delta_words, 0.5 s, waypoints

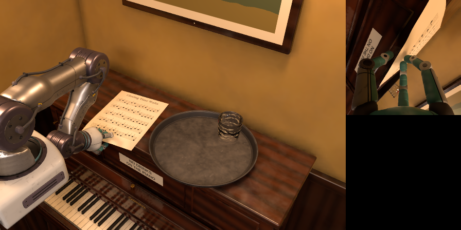R -215 761 833, 38 55 74, 23 -83 50, 17, tips 0 -28 123, 7 4 123, -7 4 123. Camera 1892, 0 63 78, 100 -1 0

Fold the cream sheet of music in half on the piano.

R right 0 tipaway 0 close 16t500524498i500500501m500500500
